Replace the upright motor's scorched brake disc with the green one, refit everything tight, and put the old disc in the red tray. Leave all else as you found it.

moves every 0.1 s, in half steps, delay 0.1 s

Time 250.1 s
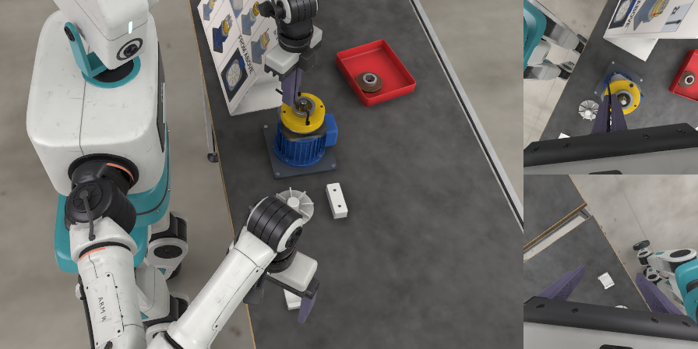C557 R505750350500600500412500548116e458711299 L515756466500600501548500588004e481681533

L485500458500400500500e503470462
L494502462500412500500e503472462
L500500469500428500500
L503500483498458501500
L502500495
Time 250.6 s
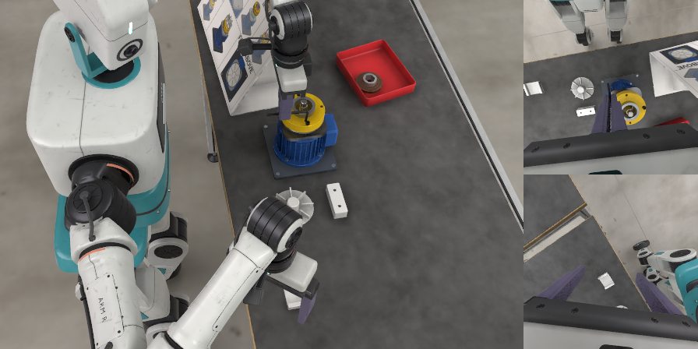C557 R505750350500600500412500548116e458712299 L514757458499600500478499597004e482675524

hold
hold
L504502498501498497500
L508502498501494497500
L506504499
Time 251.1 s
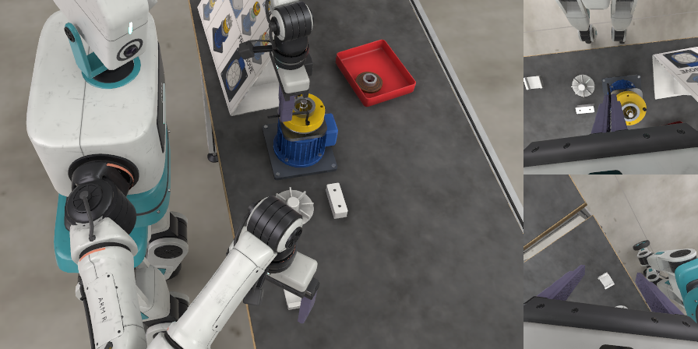C557 R505750350500600500412500548116e458712299 L514757457500600500475500597004e482675524

L503506501
L500508500
L500510500
L500508500
L500506500
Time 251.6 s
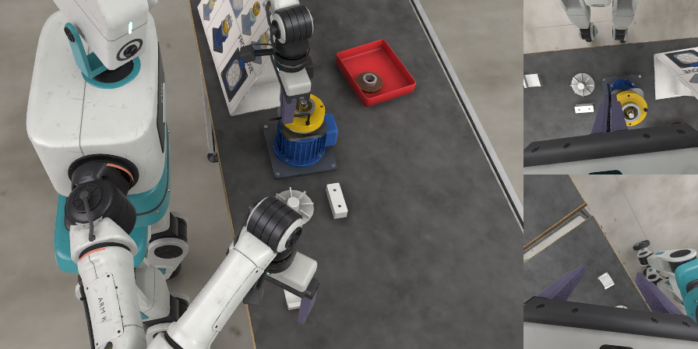C557 R505750350500600500412500548116e458712299 L515759457501600500475500597004e483675524

hold
hold
L500502504501504502500
L499500507501512502500
L498498510500518500500
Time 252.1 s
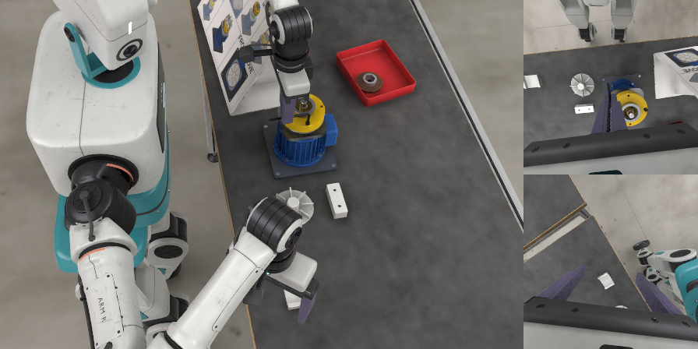C557 R505750350500600500412500548116e458712299 L515759458501600500479500598004e483676524

L497498513500522500500
L497498513500524500500
L499498512501524502500
L499498512503524501500
L499500512502524499500
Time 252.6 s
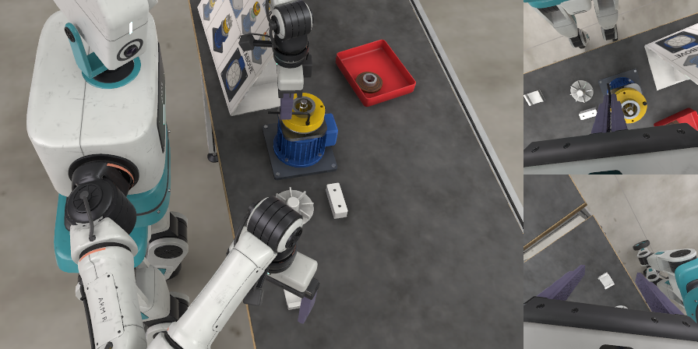C557 R505750350500600500412500548116e458712299 L514759461500600500499500600004e482677527

L500500513500526500500
L500498513500526500500
L502498513501524502500
L502498513503524501500
L502500513502524499500
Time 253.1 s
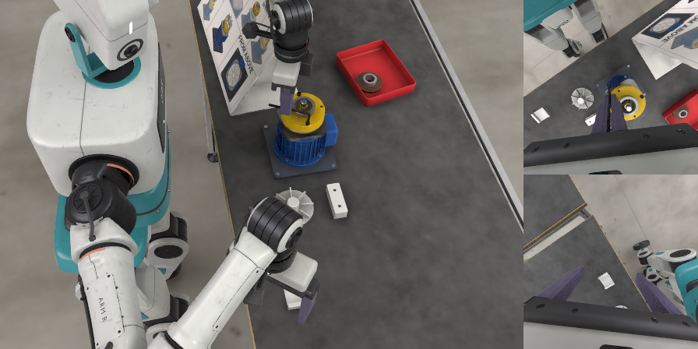C557 R505750350500600500412500548116e458712299 L515759464500600500526500597004e482680531

L502500513500524500500
L504498512500524500500
L502498508503516501500
L500498504502506499500
hold
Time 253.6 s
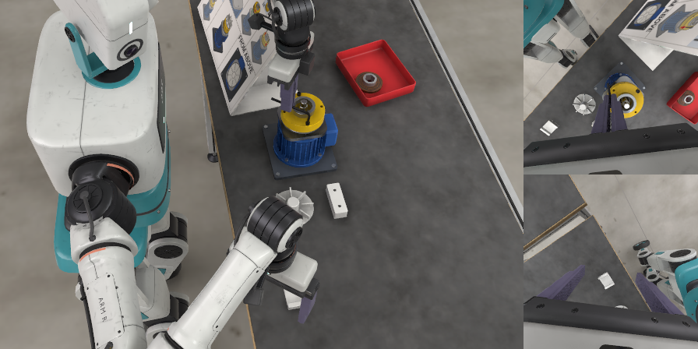C557 R505750350500600500412500548116e458712299 L516759466501600500542500591004e482682533

hold
L498498501501500502500
L500498504501508502500
L503498510500520500500e497498504
L504500512500524500500
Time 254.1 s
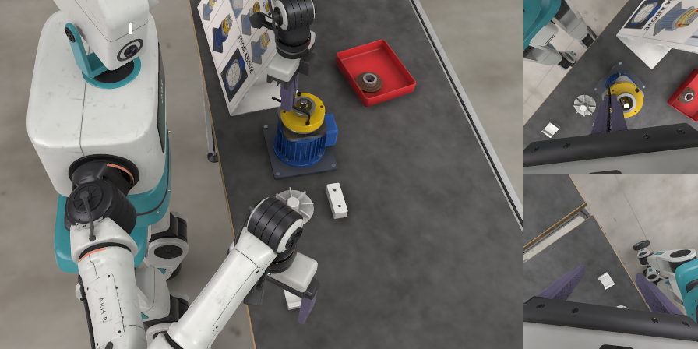C557 R506750350500600500412500548116e458711299 L516759467500600500549500587004e482682534

L505498511502526499500
L505498511503526501500
L505498511503526501500
L507498510500526500500
L507498510500528500500
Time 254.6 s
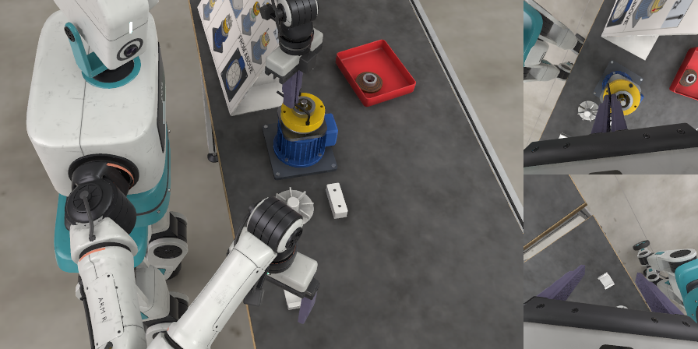C557 R505750350500600500412500548116e457711299 L518759469501600500568500573004e482684535

L507498510503528501500
L509498509503526501500
L509498509500526500500
L509498509500528500500
L511498508502528499500
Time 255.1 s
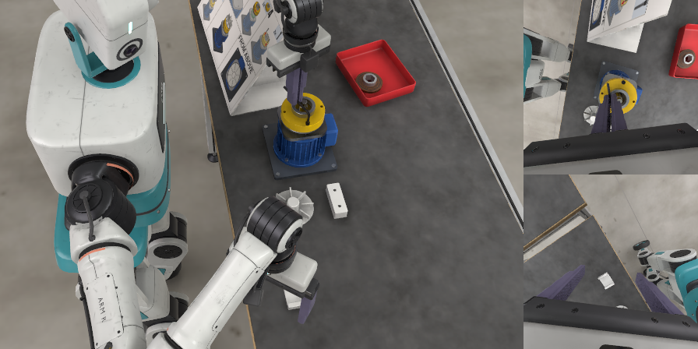C557 R505750350500600500412500548116e457711299 L520759471500600499584500554004e482687537

L511498508503528501500
L513498507503528501500
L513498507502528499500
L512498505502528499500
L513498504502528499500
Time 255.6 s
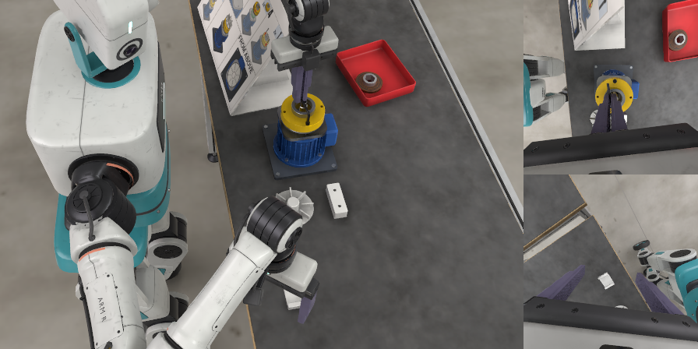C557 R505750350500600500412500548116e457711299 L523759473500600499594500533004e483688537

L513498504502528499500e504498494
L513498504502528499500
L514498502502530499500
L514496502502530499500
L513496500501530497500
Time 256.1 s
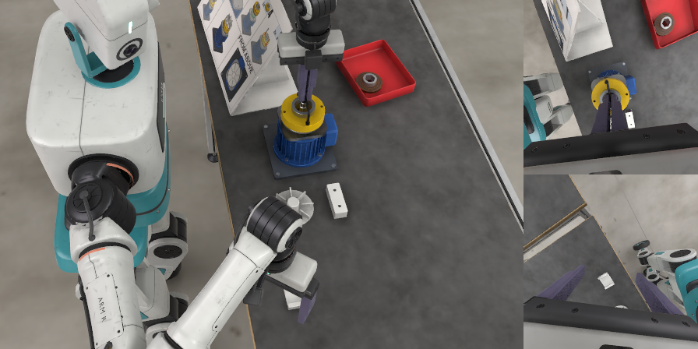C557 R505750350500600500412500548116e458711299 L526759474499600500600501507004e484690536

L515496499501530497500
L515496499502530499500
L514496497502530499500
L514496497501530497500
L515496495501530497500
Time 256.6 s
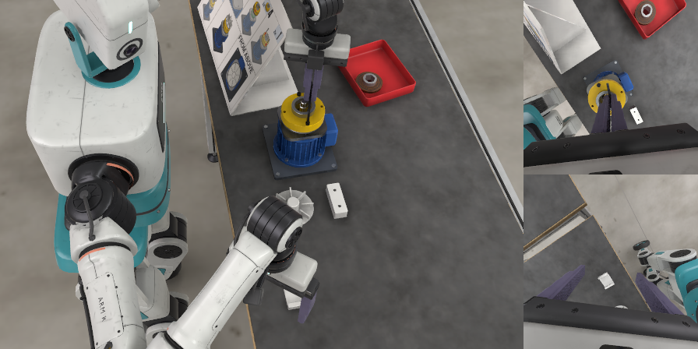C557 R505750350500600500412500548116e458711299 L529759474499600500598501482004e486692535

L515496495501532497500
L514496493501532497500
L514496493501530497500
L513496491501532497500
L513496491499532498500
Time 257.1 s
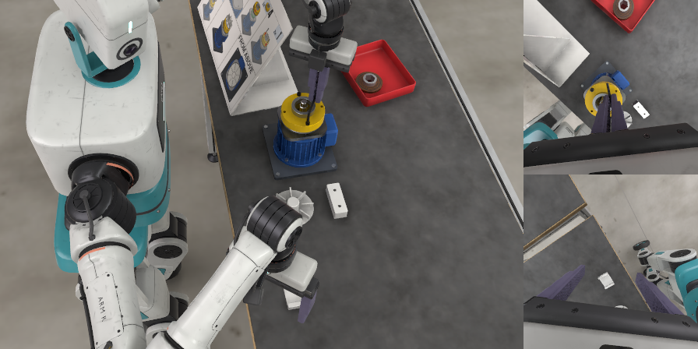C557 R505750350500600500412500548116e458711299 L532759473500600501591501459004e488693533

L512496489499532498500
L512494489499532498500e505496488
L512494487499532498500
L510494488501524497500
hold
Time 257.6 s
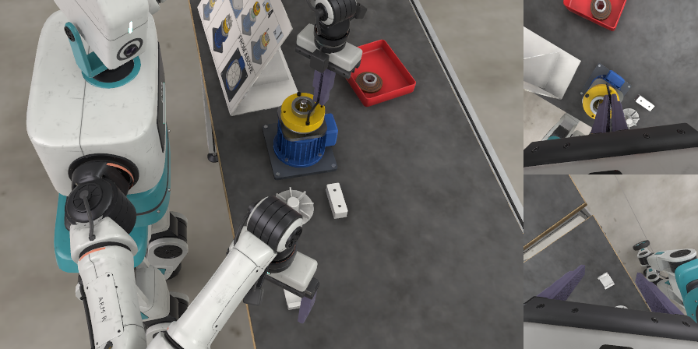C557 R505750350500600500412500548116e458711299 L534759472499600501580501440005e489693530

L504494494498508496500
hold
hold
L498494496499494498500
L493494499499480498500
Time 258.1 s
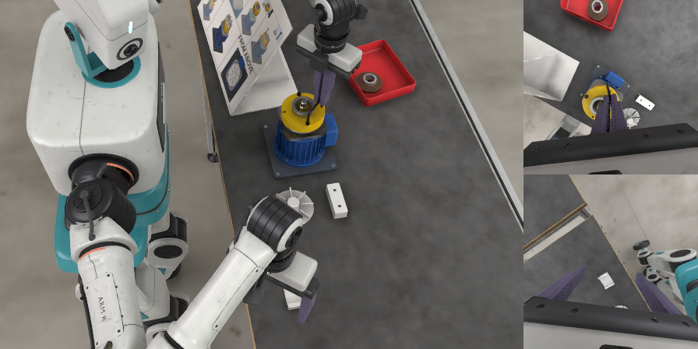C557 R505750350500600500412500548116e458711299 L534759472500600501581500442004e489693531

L488494504500472500500
L487496505498470501500
L490496503498482501500
hold
L500498500
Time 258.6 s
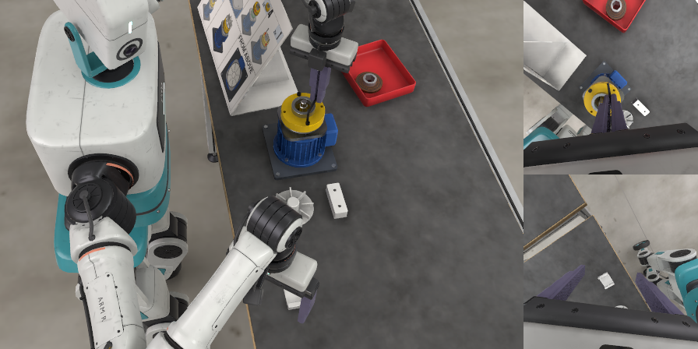C557 R505750350500600500412500548116e458711299 L532758472501600500591500458004e487692533

hold
hold
hold
L499494498
L499488498
L500484500
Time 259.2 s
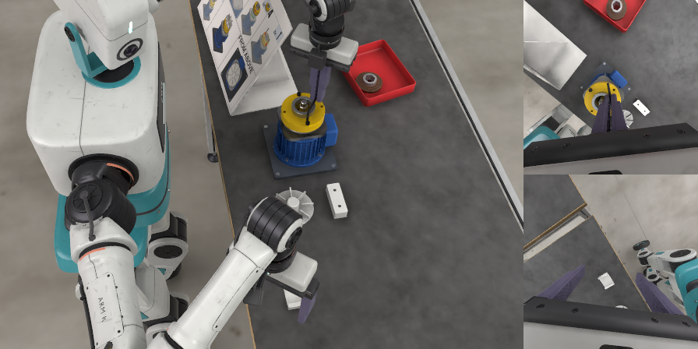C557 R505750350500600500412500548116e458711299 L532757472501600501591500458004e487692532

L498484501500496500500
L493480504500478500500
L482476509500458500500
L464478527500430500500e468476530
L449484546498408501500e452474547
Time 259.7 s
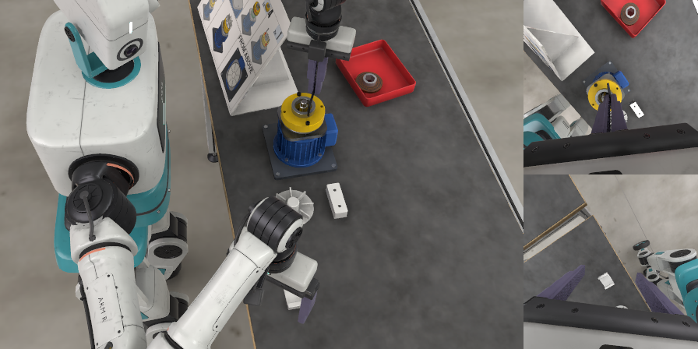C557 R505750350500600500412500548116e458712299 L528751475501600501599499489004e483688535

L441488557498400501500
L440494555500398500500
L445502541501398502500
L453508526499398503500e461490529
L464518505501396502500e476484510
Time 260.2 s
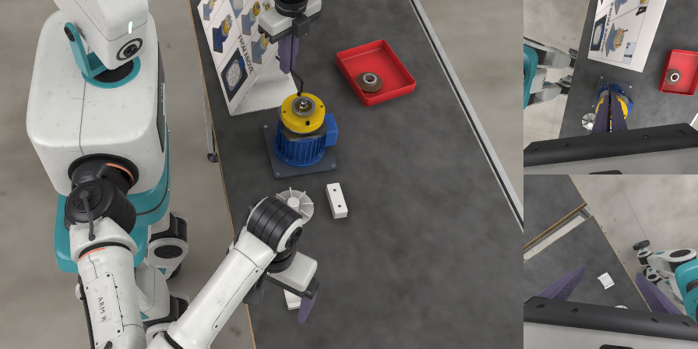C557 R505750350500600500412500548116e458711299 L513750487501600500565500576004e469684549

L474522484500398500500e495484494
L486524473500412500500e506486486
L494524471500430500500e512486483
L498516483500460500500
hold
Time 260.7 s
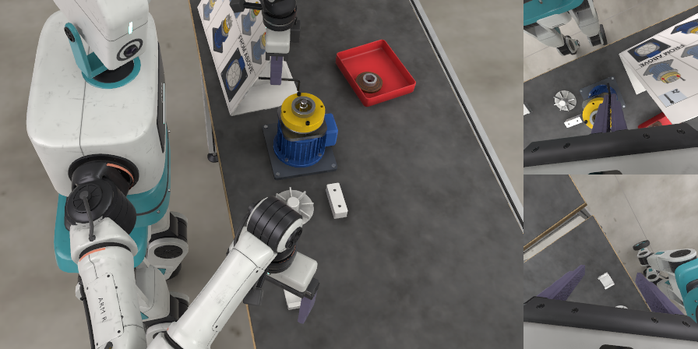C557 R505750350500600500412500548116e458712299 L509756482500600501501499600004e470681546

L500500500
hold
hold
L504500498
L506502499498500501500
L504504500
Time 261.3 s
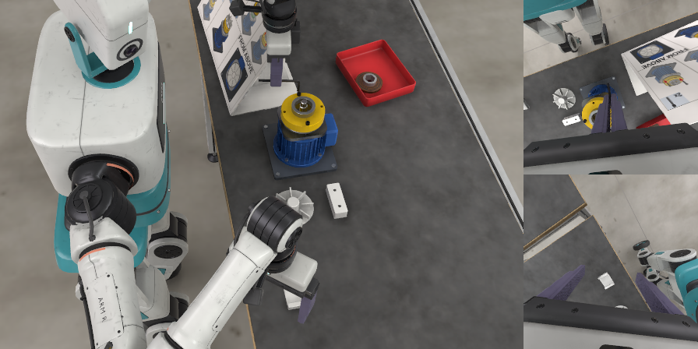C557 R505750350500600500412500548116e458712299 L509756482500600501499499600004e470681545

L502506499
L500508500
L500510500
L500508500
hold
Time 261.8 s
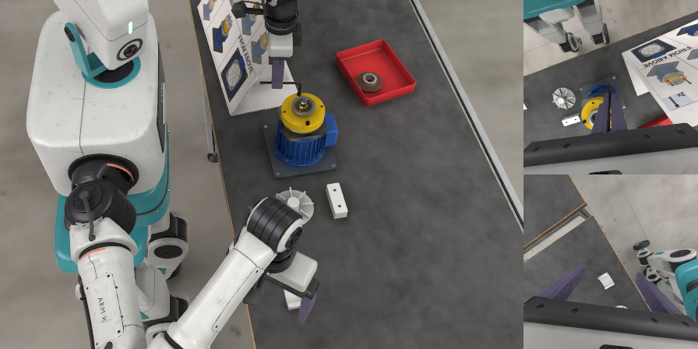C557 R505750350500600500412500548116e458712299 L510758482500600500499500600004e471682545

L500504500
L500504500500500500500
hold
hold
L500500500
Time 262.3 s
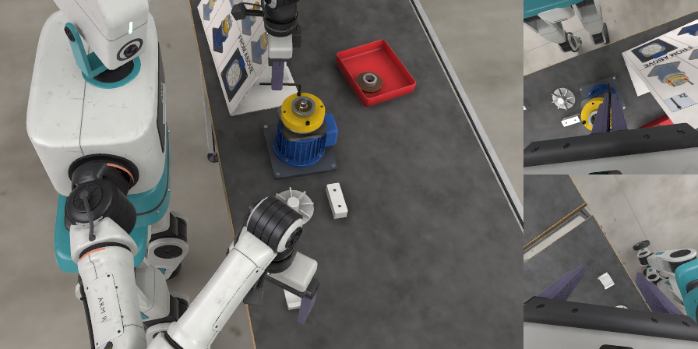C557 R505750350500600500412500548116e458712299 L510759482500600500499500600004e471682545

L500502500
hold
hold
L500502500
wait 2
L501502502500504500500
L501500506500512500500
L501498511500520500500
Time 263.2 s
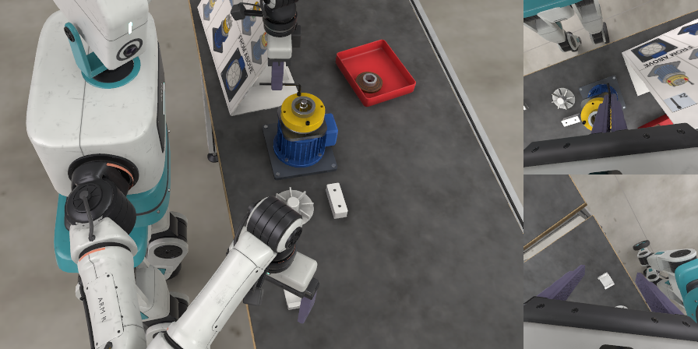C557 R505750350500600500412500548116e458712299 L510759482501600500501500600004e470682546

L502498513500522500500
L502498513500524500500
L502498513500524500500
L504498512502524499500
L504498512502524499500
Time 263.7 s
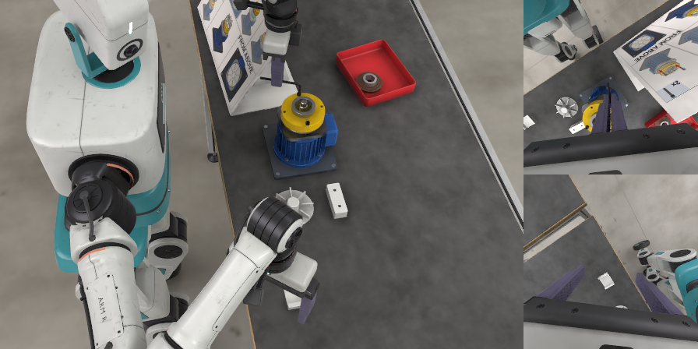C557 R505750350500600500412500548116e458712299 L510759485500600499523501597004e469685549

L504498512502524499500
L504498512500524500500
L504498512500524500500
L505498511502524499500
L505498511502524499500e496498502
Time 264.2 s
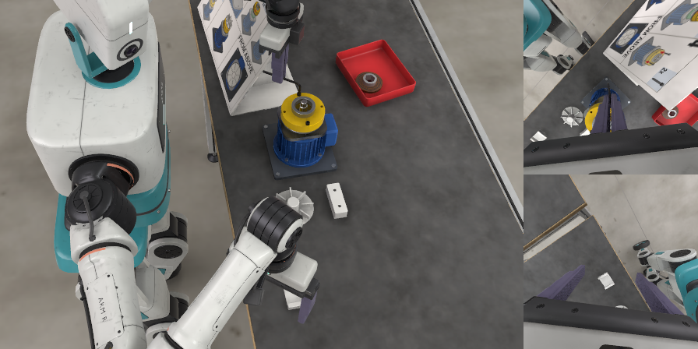C557 R505750350500600500412500548116e458712299 L511759488500600499545501589004e469687550

L505498511502526499500
L505498511500524500500
hold
L501498502502504499500
hold
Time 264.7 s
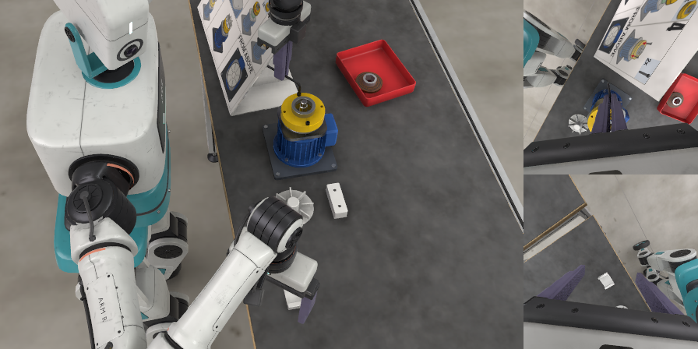C557 R505750350500600500412500548116e458712299 L512759490500600499560501580004e468688551

hold
L501500502500502500500
L503500505500512500500
L506500508500522500500
L507498510500526500500
